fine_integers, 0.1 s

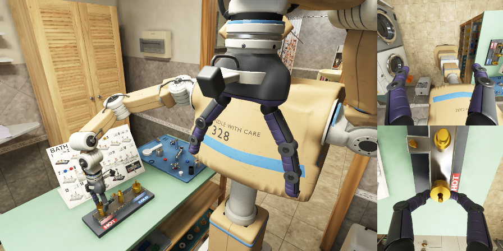R 333 -473 95, 0 0 -100, 0 100 0, 35, tips 0 -26 146, 0 25 146. L 387 120 594, 1 0 -100, 0 -100 0, 126, tips 0 75 146, 0 -74 147. Base. Camera 619 219 759, -72 -57 -40, -63 78 1
33280,-47344,9476,21,-31380,21,3451,0,-2571,14584,0,2540,14623,38682,12009,59446,31406,-26,222,12610,0,7455,14602,0,-7407,14654,0,0,0

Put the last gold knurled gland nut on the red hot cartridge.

33264,-47316,8984,32,-31385,25,1964,0,-1243,14201,0,617,14033,38696,11999,59435,31408,-29,233,12610,0,7455,14602,0,-7407,14654,14,1,0
